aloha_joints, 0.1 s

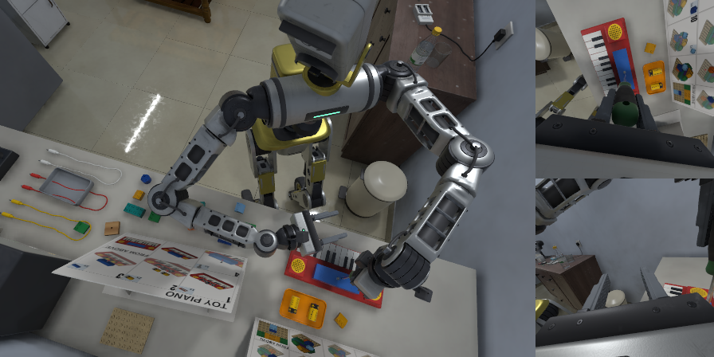R joints 41 53 -61 114 144 -36 95, 367 -19 216, 0 100 -6, 100 0 0, 54. L joints 103 3 -95 63 -76 92 88, 504 -21 249, 0 0 -100, 48 -88 0, 33. Torso joints 404. Base. Camera 478 -294 937, -37 16 -92, 27 96 6
[1.800, 0.047, -1.665, 1.091, -1.331, 1.603, 1.540, 0.30, 0.719, 0.923, -1.061, 1.996, 2.516, -0.636, 1.657, 0.49, 0.404, 0.000, 0.000, 0.000]

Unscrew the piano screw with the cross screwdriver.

[1.787, 0.048, -1.632, 1.089, -1.357, 1.626, 1.036, 0.21, 0.718, 0.923, -1.061, 1.996, 2.516, -0.636, 1.657, 0.49, 0.404, 0.000, 0.000, 0.000]
